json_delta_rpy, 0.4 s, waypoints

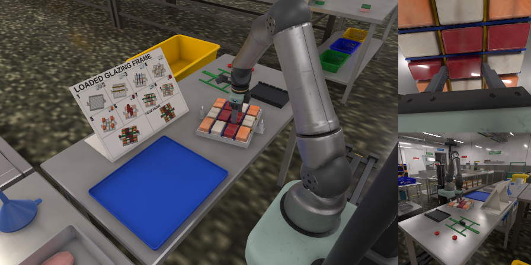R 455 -260 54, 0 0 -100, 29 -96 0, 68. Base. Camera -8 547 749, 48 -58 -65, -78 -63 -1

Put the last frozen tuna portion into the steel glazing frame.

{"arm": {"position": {"x": -0.8, "y": -0.6, "z": 0.1}, "grip": 0.67}}
